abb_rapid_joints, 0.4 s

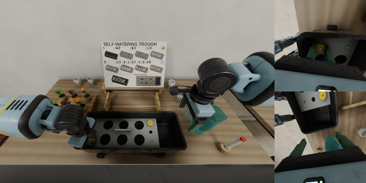R joints 113 52 -93 131 95 -89 -12, 350 -203 1042, 0 0 -100, 100 0 0, 99. L joints 105 54 -115 136 -109 73 -16, 305 220 902, 0 0 -100, 98 -19 0, 28. Torso joints 484. Base. Head 0 46. Camera 138 0 1407, 70 0 -72, 0 -100 0
T_ROB_R: MoveAbsJ [112.7,52.4,-93.0,130.6,94.9,-89.2,-12.0], vmax, fine, tool0;
T_ROB_R: g_MoveTo 99.5;
T_ROB_L: MoveAbsJ [104.6,54.3,-114.6,135.7,-109.3,73.2,-16.3], vmax, fine, tool0;
T_ROB_L: g_MoveTo 27.6;
Set_torso [483.6];
Set_base [0.0,0.0,0.0];
Set_head [0.0,45.8];

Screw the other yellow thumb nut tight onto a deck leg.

T_ROB_R: MoveAbsJ [112.5,52.4,-93.1,130.5,94.8,-89.1,-12.1], vmax, fine, tool0;
T_ROB_L: MoveAbsJ [108.5,53.0,-119.1,135.4,-108.1,70.4,-62.6], vmax, fine, tool0;
T_ROB_L: g_MoveTo 0.3;
Set_base [0.0,-0.1,0.0];
